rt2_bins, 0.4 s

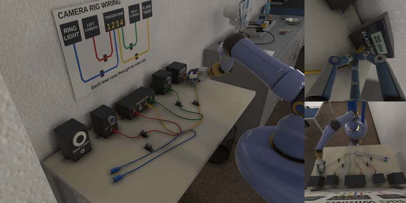R 673 -377 807, 85 0 -53, 26 -87 43, 2, tips 0 -8 146, 11 6 141, -7 4 147. Base. Camera 72 730 1456, 53 -66 -54, -80 -60 -5

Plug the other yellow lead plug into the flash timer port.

0 133 128 129 128 128 128 255 128 126 130 131 130 130 125 130 131 128 128 128
